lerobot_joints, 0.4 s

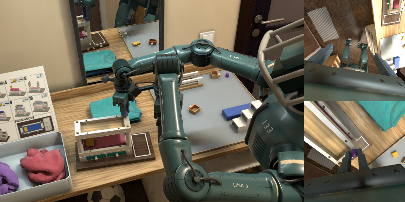R joints 95 20 -102 50 -80 85 36, 618 -191 192, 0 0 -100, -12 -99 0, 18. L joints 111 26 -72 93 -68 115 -106, 406 95 435, 0 0 -100, 0 -100 0, 110. Torso joints 406. Base. Camera 272 872 1205, 17 -74 -65, -98 -21 -1
{"right_j1.pos": 94.7, "right_j2.pos": 20.4, "right_j3.pos": -101.6, "right_j4.pos": 50.3, "right_j5.pos": -80.2, "right_j6.pos": 85.2, "right_j7.pos": 36.2, "right_grip.pos": 16, "left_j1.pos": 111.2, "left_j2.pos": 26.3, "left_j3.pos": -72.4, "left_j4.pos": 92.7, "left_j5.pos": -67.8, "left_j6.pos": 114.7, "left_j7.pos": -105.7, "left_grip.pos": 100, "t1.pos": 406.5, "forward.pos": 0.0, "left.pos": 0.0, "turn_left.pos": 0.0}

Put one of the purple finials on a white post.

{"right_j1.pos": 94.7, "right_j2.pos": 20.4, "right_j3.pos": -101.6, "right_j4.pos": 50.3, "right_j5.pos": -80.2, "right_j6.pos": 85.2, "right_j7.pos": 36.5, "right_grip.pos": 33, "left_j1.pos": 111.2, "left_j2.pos": 26.3, "left_j3.pos": -72.4, "left_j4.pos": 92.7, "left_j5.pos": -67.8, "left_j6.pos": 114.7, "left_j7.pos": -105.7, "left_grip.pos": 100, "t1.pos": 406.5, "forward.pos": 0.2, "left.pos": 0.1, "turn_left.pos": 0.0}
